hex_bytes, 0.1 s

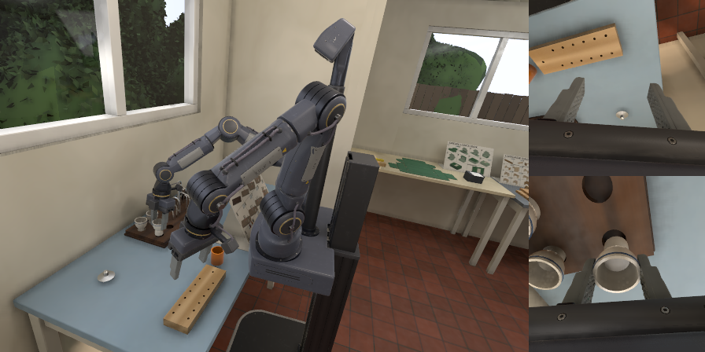R -361 638 947, -7 99 -12, 88 1 -47, 45. L -129 456 520, -20 97 16, -62 0 -78, 71. Base. Camera 721, 4 37 93, 99 -11 0

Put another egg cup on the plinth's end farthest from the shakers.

8257EB814800800800A1280080080080080080059F800800800
